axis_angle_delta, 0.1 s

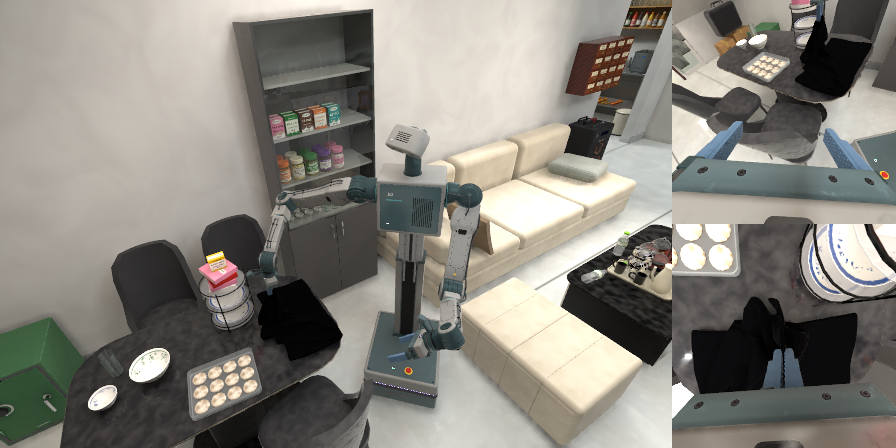R 403 -634 990, 1 -16 -99, -70 -70 10, 3. L 665 27 1099, 1 -83 -56, -94 19 -29, 110. Camera 1448 114 2162, -79 -28 -55, -28 96 -8

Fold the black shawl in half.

right position: 2.5 2.1 3.6; rotation: 0.35 -0.91 0.24 2.1; gripper: 0.0
left position: 0.0 0.0 0.0; rotation: -0.73 -0.67 -0.13 0.1
